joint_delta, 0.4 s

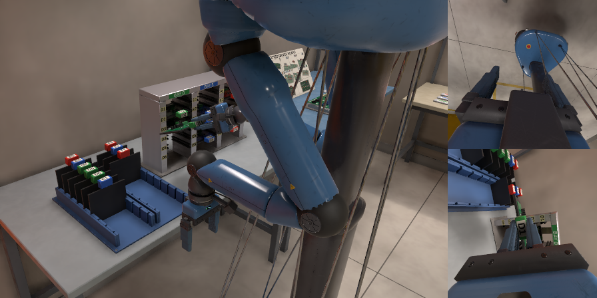R joints -20 -27 135 4 -40 94, 444 -71 284, 86 36 -37, 39 2 92, 20. L joints 0 -49 140 0 -92 0, 151 215 124, 0 0 -100, 0 -100 0, 94. Torso joints 806. Base. Camera -374 787 792, 56 -69 -45, -76 -65 5

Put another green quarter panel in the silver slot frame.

R664456478875625080480 L498500500500500502500 B500500500
